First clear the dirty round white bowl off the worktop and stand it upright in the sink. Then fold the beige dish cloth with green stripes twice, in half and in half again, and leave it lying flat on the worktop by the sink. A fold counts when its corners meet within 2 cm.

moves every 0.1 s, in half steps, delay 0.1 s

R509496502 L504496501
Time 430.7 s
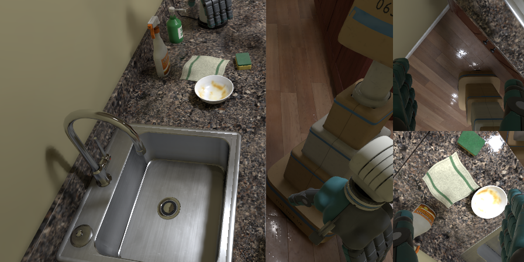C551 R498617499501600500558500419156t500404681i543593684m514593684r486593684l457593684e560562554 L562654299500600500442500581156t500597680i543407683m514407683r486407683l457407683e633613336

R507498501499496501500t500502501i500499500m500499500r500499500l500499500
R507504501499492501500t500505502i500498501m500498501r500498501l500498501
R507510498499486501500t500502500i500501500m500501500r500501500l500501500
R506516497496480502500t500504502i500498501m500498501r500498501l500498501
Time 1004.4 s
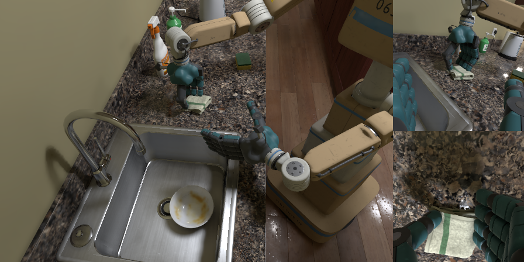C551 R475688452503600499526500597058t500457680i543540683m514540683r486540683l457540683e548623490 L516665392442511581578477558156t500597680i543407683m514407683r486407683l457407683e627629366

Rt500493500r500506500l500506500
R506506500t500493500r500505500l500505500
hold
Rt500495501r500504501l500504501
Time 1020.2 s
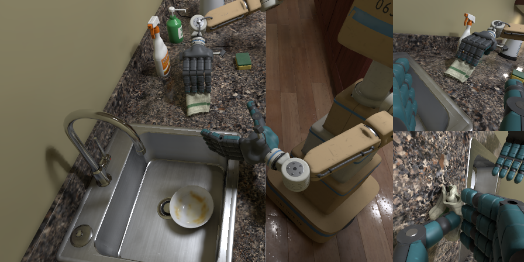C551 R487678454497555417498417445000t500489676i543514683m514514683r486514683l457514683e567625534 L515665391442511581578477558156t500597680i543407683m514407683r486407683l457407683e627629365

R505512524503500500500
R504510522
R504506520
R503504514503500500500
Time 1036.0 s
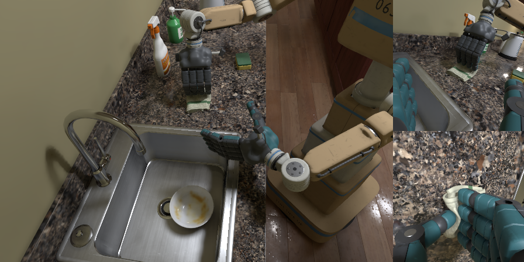C551 R486679456501597475499475403001t500482680i543509683m514509683r486509683l457509683e557627515 L515665391443511581578477558156t500597680i543407683m514407683r486407683l457407683e627628365

R504490498497500500500
R504484496494500500500
R505478491492500500500
R507472487489500500500
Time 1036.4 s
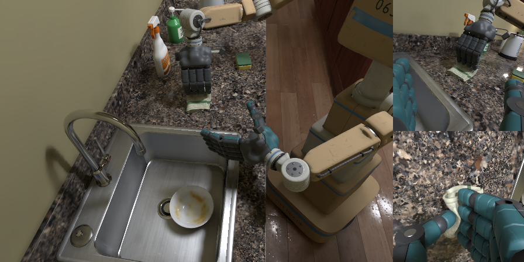C551 R486678455501596472499472404001t500482680i543509683m514509683r486509683l457509683e557626517 L515665391443511581578477558156t500597680i543407683m514407683r486407683l457407683e627629365

R508468486486500501500
R509468481483500501500
R509470481483502501500
R509472481482500499500
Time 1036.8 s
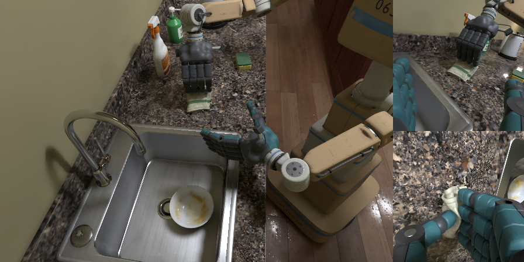C551 R487672452500593463499463407001t500482680i543509683m514509683r486509683l457509683e557624520 L515665391443511581578477558156t500597680i543407683m514407683r486407683l457407683e627629365

R509476481479500499500
R508478483477500501500
R508480483477500501500t500520491
R509480484477500501500
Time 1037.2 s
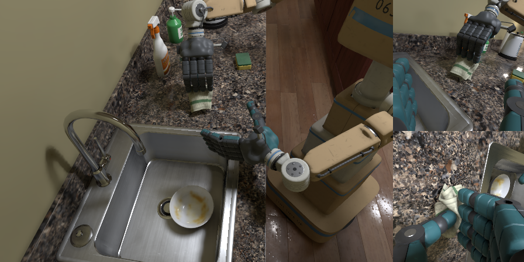C551 R489667447500586448499448414001t500483680i543510684m514510684r486510684l457510684e559622526 L515665391443511581578477558156t500597680i543407683m514407683r486407683l457407683e627628365

R509480484476500500500
R509482484476500500500
R509488487477500501500
R509490487477500501500
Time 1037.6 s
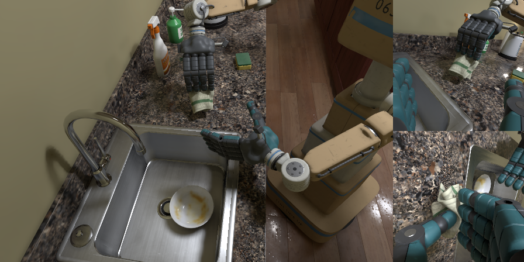C551 R490664443500577436499436423001t500483679i543510684m514510684r486510684l457510684e560622530 L515665391443511581578477558156t500597680i543407683m514407683r486407683l457407683e627628365

R508494488476500500500
R507496490476502500500
R507500493477502501500
R505500494482500502500
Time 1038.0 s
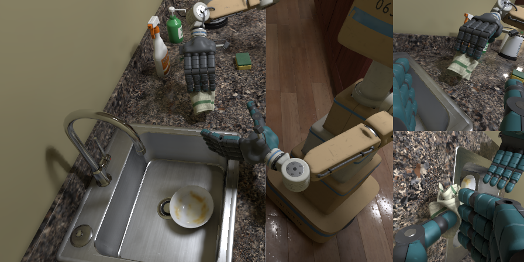C551 R491663441500565424499424435001t500483679i543510684m514510684r486510684l457510684e564623532 L515665391443511581578477558156t500597680i543407683m514407683r486407683l457407683e627628365

R505498494486500501500
R504498496490500499500
hold
hold
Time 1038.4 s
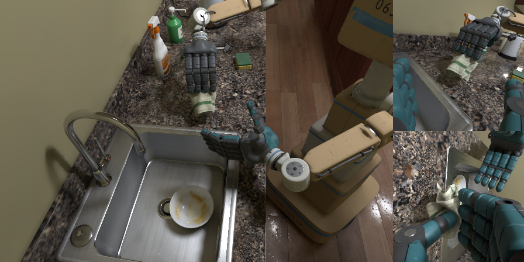C551 R491664439500556417499417444001t500484679i543510684m514510684r486510684l457510684e566625533 L515665391443511581578477558156t500597680i543407683m514407683r486407683l457407683e627628365

hold
hold
hold
hold
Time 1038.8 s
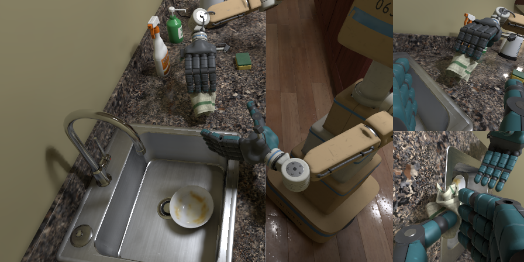C551 R491664439500555417499417445001t500484679i543510684m514510684r486510684l457510684e566625533 L515665391443511581578477558156t500597680i543407683m514407683r486407683l457407683e627628365

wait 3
R504500501499500501500
R503506503
R503512506497500500500
R502514507
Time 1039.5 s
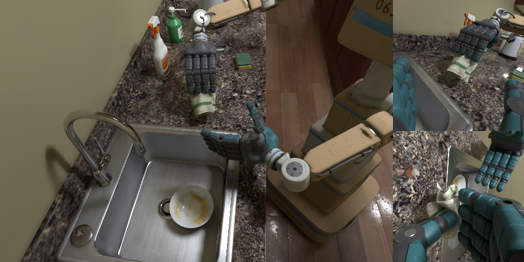C551 R491665440500555416499416445001t500484679i543510684m514510684r486510684l457510684e566625533 L515665391443511581578477558156t500597680i543407683m514407683r486407683l457407683e627628365

R498518511
R496518516
R495516520
R494514521
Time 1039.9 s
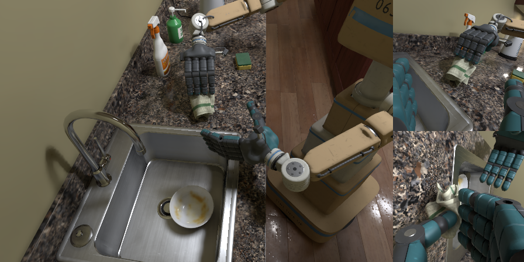C551 R490670443500554416499416446001t500484679i543510684m514510684r486510684l457510684e566626532 L515665391442511581578477558156t500597680i543407683m514407683r486407683l457407683e627628365

R495512523
R495512526
R497514527
R497512524
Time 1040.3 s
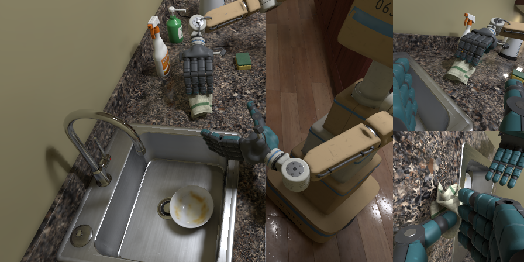C551 R488674448500554416499416446001t500484679i543510684m514510684r486510684l457510684e566626532 L515665391442511581578477558156t500597680i543407683m514407683r486407683l457407683e627628365

R497512521
R497512521
R498514520
R499514521
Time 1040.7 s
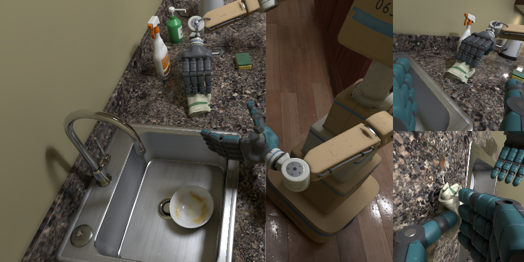C551 R486677453500554416499416446001t500484679i543510684m514510684r486510684l457510684e566625532 L515665391442511581578477558156t500597680i543407683m514407683r486407683l457407683e627628365

R497514521
R495514523
R496512519
R499510516
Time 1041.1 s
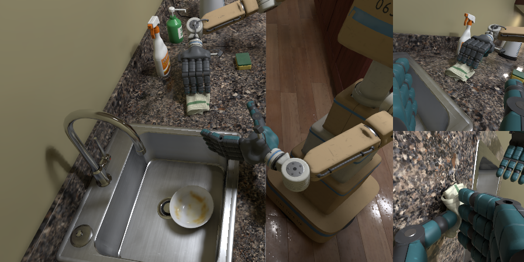C551 R485682458500554416499416446001t500484679i543510684m514510684r486510684l457510684e565625531 L515665391442511581578477558156t500597680i543407683m514407683r486407683l457407683e627628365

R500506511
R500502508
R502500504
hold
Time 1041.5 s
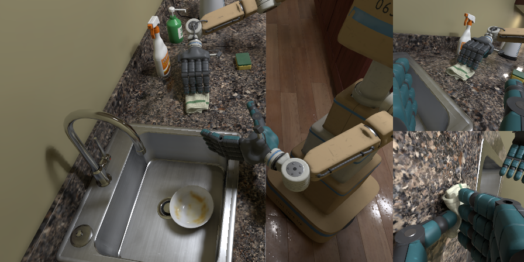C551 R484684460500554416499416446001t500484679i543510684m514510684r486510684l457510684e564625530 L515665391442511581578477558156t500597680i543407683m514407683r486407683l457407683e627628365

hold
hold
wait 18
R505484491503500500500
R508470483508500500500
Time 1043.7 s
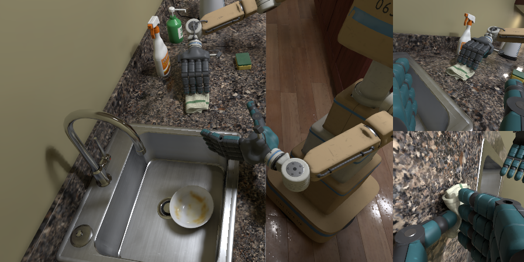C551 R484684460500554416499416446001t500484679i543510684m514510684r486510684l457510684e564625530 L515665391443511581578477558156t500597680i543407683m514407683r486407683l457407683e627628365

R510456477516500501500
R512446473521500501500
R510440468527500500500
R508442464530498500500
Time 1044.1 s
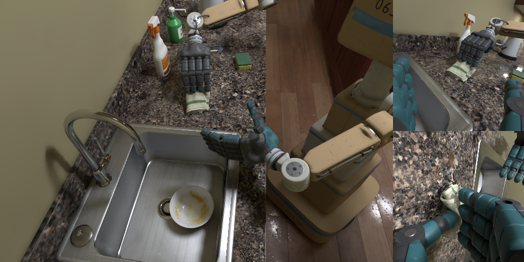C551 R486676455500563422499422437001t500484679i543510684m514510684r486510684l457510684e565623534 L515665391443511581578477558156t500597680i543407683m514407683r486407683l457407683e627628365

R507446469528492505500
R508454477529486507500
R508458483530484509500
R509464484530482509500
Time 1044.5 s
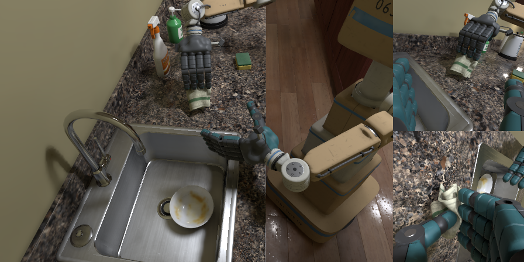C551 R487666449501579438505438421001t500483679i543510684m514510684r486510684l457510684e559620530 L515665391443511581578477558156t500597680i543407683m514407683r486407683l457407683e627628365

R508470486529482510500
R505478488527482509500
R504486493519478509500
R507490495512470511500
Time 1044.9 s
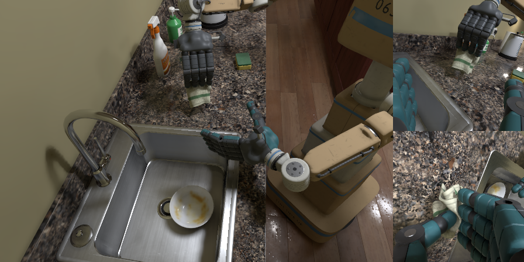C551 R487661447502590457519458411001t500483679i543509683m514509683r486509683l457509683e553619521 L515665391442511581578477558156t500597680i543407683m514407683r486407683l457407683e627629365

R508494500506468511500
R507494498505466513500
R506496500505468513500
R508496500503468511500
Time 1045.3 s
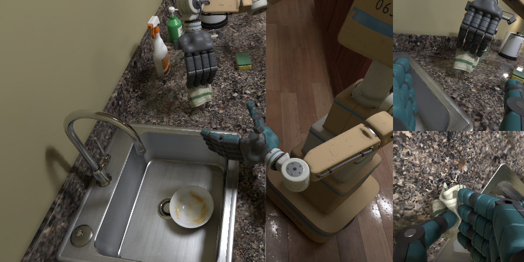C551 R488660446503593464543466416000t500483679i543509683m514509683r486509683l457509683e552620517 L515665391442511581578477558156t500597680i543407683m514407683r486407683l457407683e627629365

R508496500503466511500
R507494498505468513500
R507494498505468513500
R507494498503468511500
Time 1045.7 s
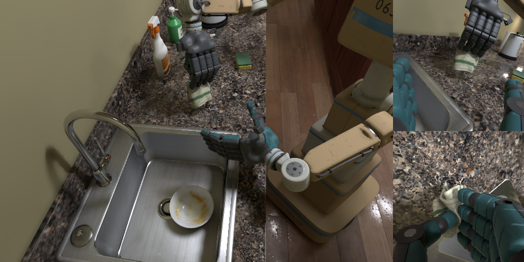C551 R489660447504594467565473429000t500483679i543509683m514509683r486509683l457509683e551620515 L515665391442511581578477558156t500597680i543407683m514407683r486407683l457407683e627629365

R507496501505468510500
R508496500506466511500
R508494500503466511500
R508494500499468510500
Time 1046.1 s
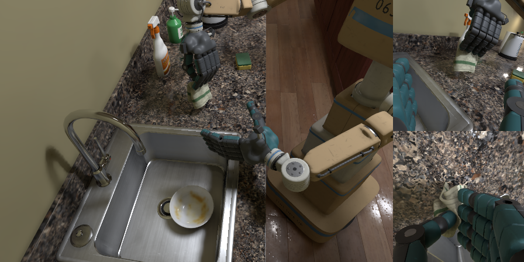C551 R490660446504596472584482450000t500483679i543509683m514509683r486509683l457509683e551621513 L515665391442511581578477558156t500597680i543407683m514407683r486407683l457407683e627629365

R508496500498468509500
R510498501499466510500
R510496501499466510500
R508494500498466509500
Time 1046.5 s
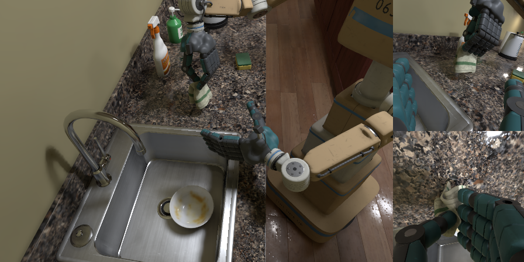C551 R491660446504596472594487470000t500484679i543509683m514509683r486509683l457509683e552621513 L515665391443511581578477558156t500597680i543407683m514407683r486407683l457407683e627629365

R507494501498468509500
R506496503499468510500
R506496500499466510500
R506496500498468509500
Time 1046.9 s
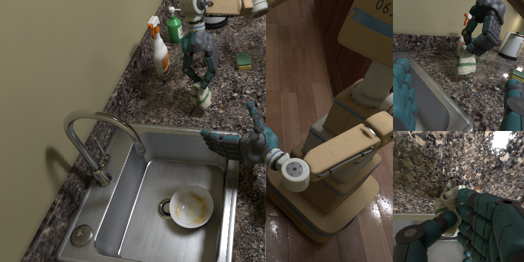C551 R492660447505596472600494494000t500484679i543509683m514509683r486509683l457509683e552621514 L515665391443511581578477558156t500597680i543407683m514407683r486407683l457407683e627629365

R506496500499482504500
R504496501500494503500
hold
hold
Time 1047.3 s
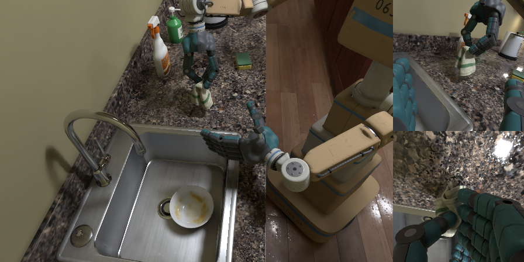C551 R492660447505596472600497510000t500484679i543509683m514509683r486509683l457509683e552622514 L515665391443511581578477558156t500597680i543407683m514407683r486407683l457407683e627629365

hold
R504496498499486504500
R507496498499472507500
R507496498498466509500
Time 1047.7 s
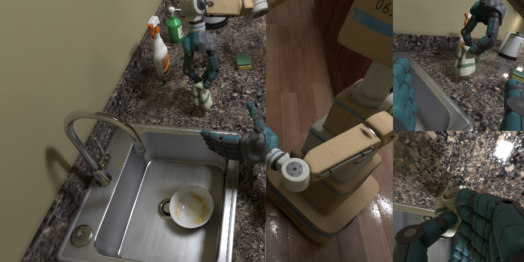C551 R492660447505596472599499513000t500484679i543509683m514509683r486509683l457509683e552622514 L515665391443511581578477558156t500597680i543407683m514407683r486407683l457407683e627629365

R507496498496466510500
R508496500496466510500
R510494498496466510500
R510494498495466509500
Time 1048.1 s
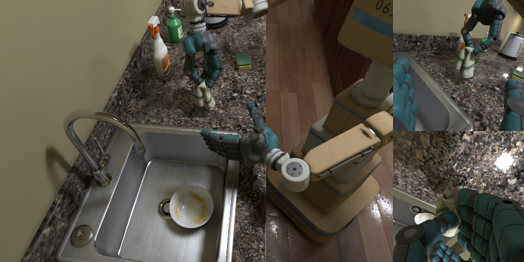C551 R493660446506595471592506538000t500484679i543509683m514509683r486509683l457509683e552622514 L515665391443511581578477558156t500597680i543407683m514407683r486407683l457407683e627629365

R507496498495466509500
R507496498496466510500
R508496497498468509500
R510496495498468509500
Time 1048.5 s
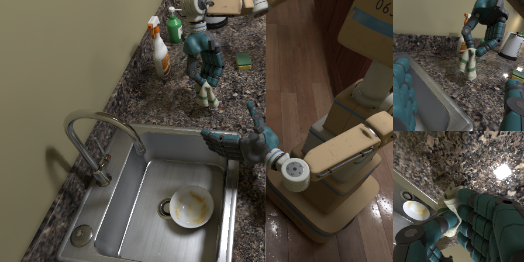C551 R494660446507595469579514560000t500484679i543509683m514509683r486509683l457509683e552622515 L515665391442511581578477558156t500597680i543407683m514407683r486407683l457407683e627629365

R508494497495466509500
R508494497495466509500
R507496498495468509500
R508496497492468509500
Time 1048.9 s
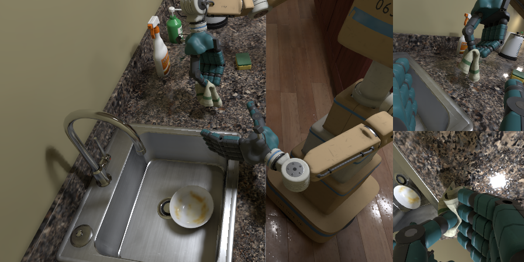C551 R495660445509594468560520577000t500484679i543509683m514509683r486509683l457509683e552622515 L515665391443511581578477558156t500597680i543407683m514407683r486407683l457407683e627629365

R508496497489468509500
R507496498489468509500
R506496500489468509500
R507496498488468508500
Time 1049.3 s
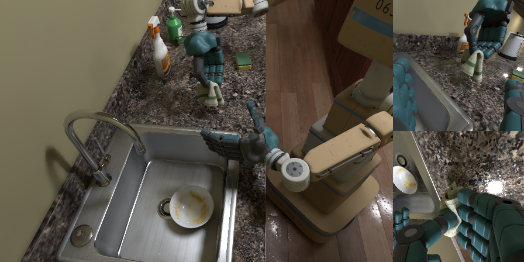C551 R496660444511593464538529588000t500484679i543509683m514509683r486509683l457509683e553622516 L515665391443511581578477558156t500597680i543407683m514407683r486407683l457407683e627629365

R508496497488468508500
R507498495489468509500
R507498495489468509500
R507498495488468508500
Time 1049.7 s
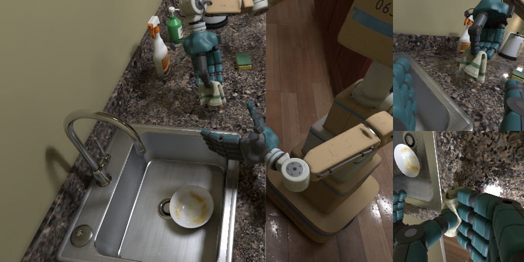C551 R497660444515590460514539591000t500484679i543509683m514509683r486509683l457509683e553621517 L515665391442511581578477558156t500597680i543407683m514407683r486407683l457407683e627629365

R507498495488470508500
R507498498485472508500
R507498498480472506500
R507500498478474507500
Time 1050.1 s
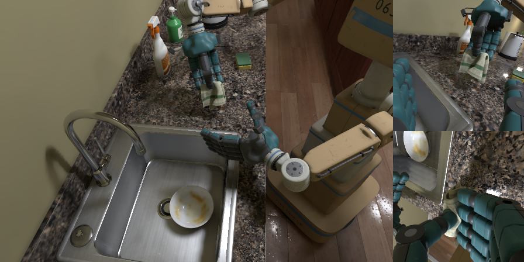C551 R498660443520587455490548587000t500484679i543509683m514509683r486509683l457509683e553621518 L515665391442511581578477558156t500597680i543407683m514407683r486407683l457407683e627629365

R507502498478476507500
R507502498479478505500
R506502497482480505500
R506500497487484502500
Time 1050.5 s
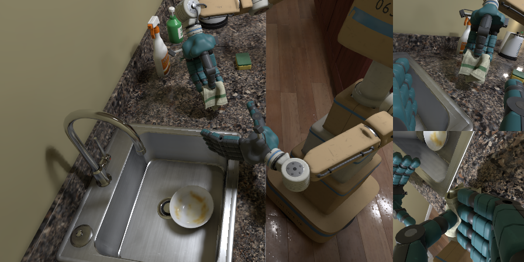C551 R499661442526580445473560575000t500484679i543509683m514509683r486509683l457509683e554621519 L515665391442511581578477558156t500597680i543407683m514407683r486407683l457407683e627629365

R506500497490490502500
R506498500496494502500
hold
hold
